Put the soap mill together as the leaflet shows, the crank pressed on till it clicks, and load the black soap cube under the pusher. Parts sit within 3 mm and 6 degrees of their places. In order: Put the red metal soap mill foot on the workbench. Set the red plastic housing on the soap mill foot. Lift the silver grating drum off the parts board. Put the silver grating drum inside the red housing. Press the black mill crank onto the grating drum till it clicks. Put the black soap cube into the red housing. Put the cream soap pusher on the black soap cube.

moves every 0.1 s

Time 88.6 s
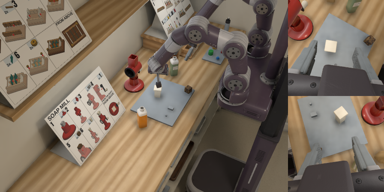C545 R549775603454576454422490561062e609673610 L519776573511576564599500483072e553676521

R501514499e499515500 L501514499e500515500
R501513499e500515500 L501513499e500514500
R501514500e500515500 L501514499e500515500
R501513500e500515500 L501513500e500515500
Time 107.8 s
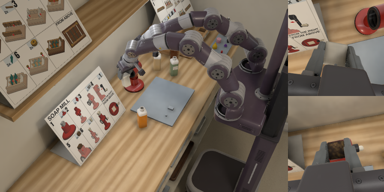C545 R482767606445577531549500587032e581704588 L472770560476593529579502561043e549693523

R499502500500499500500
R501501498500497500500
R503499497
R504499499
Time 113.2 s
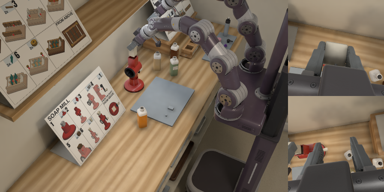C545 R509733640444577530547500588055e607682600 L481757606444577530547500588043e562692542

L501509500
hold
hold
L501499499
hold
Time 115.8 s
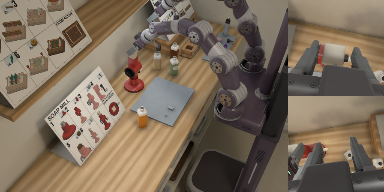C545 R509734640444577530547500588055e607682600 L481763606443577530547500588066e561694543

L524463489
L531463486
L536466484
L536472484
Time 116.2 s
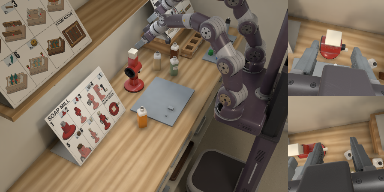C545 R509733640444577530547500588055e607682600 L495747600443576531547500588066e572684535

L525483489
hold
hold
hold
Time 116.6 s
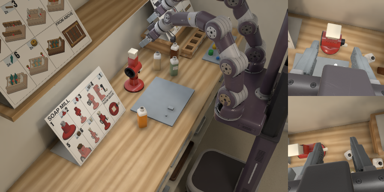C545 R509734640444577530547500588055e607682600 L499744599443577530547500588066e576681531

hold
hold
hold
hold
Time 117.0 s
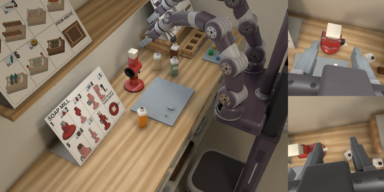C545 R509733640444577530547500588055e607682600 L499744598443577530547500588066e577681531

hold
hold
hold
hold
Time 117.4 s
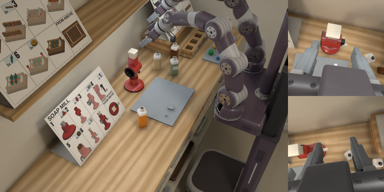C545 R509733640444577530547500588055e607682600 L499744599443577530547500588066e576681531

hold
hold
L501499499
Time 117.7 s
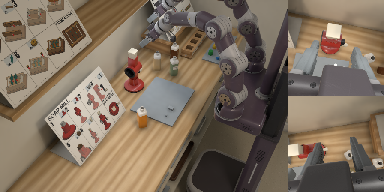C545 R509733640444577530547500588055e607682600 L499744599443577530547500588066e577681531

done
